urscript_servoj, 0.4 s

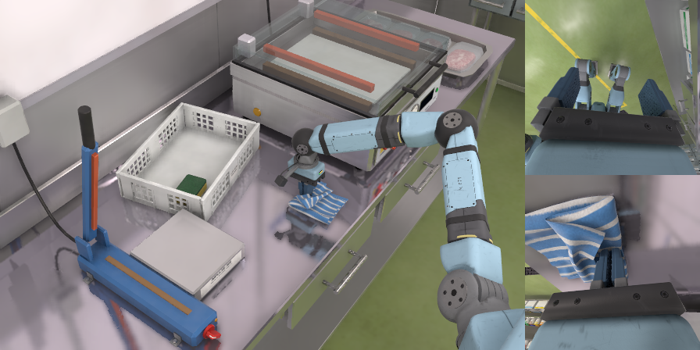R joints 33 116 -61 89 115 -72 -72, 283 -840 869, -6 5 -100, 71 -70 -8, 4. L joints 89 9 -64 86 87 -115 76, 575 -14 1031, 0 0 -100, 0 -100 0, 94. Torso joints 120. Camera 609 420 2071, -11 -74 -66, -99 15 1
servoj([0.5805, 2.0293, -1.0570, 1.5479, 2.0147, -1.2636, -1.2480]) # right
rq_move(244) # right
servoj([1.5467, 0.1562, -1.1239, 1.4999, 1.5112, -2.0113, 1.3250]) # left
rq_move(0) # left
set_torso([0.120])

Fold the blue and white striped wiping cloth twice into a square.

servoj([0.5808, 2.0266, -1.0619, 1.5483, 2.0131, -1.2574, -1.2473]) # right
rq_move(236) # right
